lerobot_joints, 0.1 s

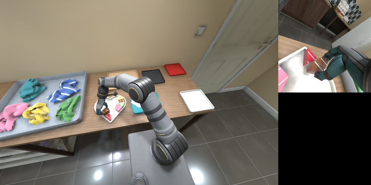R joints -24 46 17 78 25 70 -116, 361 341 71, 0 0 -100, -80 60 0, 42, tips 12 10 104, 17 66 105, 3 64 105. Torso joints 562. Base. Head -10 52. Camera 14 146 677, 61 -11 -79, -17 -98 0
{"j1.pos": -24.3, "j2.pos": 45.6, "j3.pos": 17.4, "j4.pos": 78.1, "j5.pos": 24.7, "j6.pos": 70.2, "j7.pos": -116.2, "grip.pos": 52, "thumb_x.pos": 12.4, "thumb_y.pos": 10.2, "thumb_z.pos": 104.3, "index_x.pos": 17.3, "index_y.pos": 65.6, "index_z.pos": 105.1, "middle_x.pos": 3.3, "middle_y.pos": 64.3, "middle_z.pos": 105.3, "t1.pos": 562.1, "forward.pos": 0.0, "left.pos": 0.0, "turn_left.pos": 0.0, "pan.pos": -10.1, "tilt.pos": 51.9}

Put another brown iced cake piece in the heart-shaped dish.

{"j1.pos": -24.3, "j2.pos": 46.4, "j3.pos": 17.3, "j4.pos": 78.2, "j5.pos": 24.6, "j6.pos": 69.4, "j7.pos": -116.7, "grip.pos": 34, "thumb_x.pos": 12.3, "thumb_y.pos": 16.5, "thumb_z.pos": 103.7, "index_x.pos": 17.0, "index_y.pos": 62.5, "index_z.pos": 105.4, "middle_x.pos": 3.4, "middle_y.pos": 62.3, "middle_z.pos": 104.8, "t1.pos": 562.1, "forward.pos": 0.0, "left.pos": -0.1, "turn_left.pos": 0.0, "pan.pos": -10.1, "tilt.pos": 51.9}
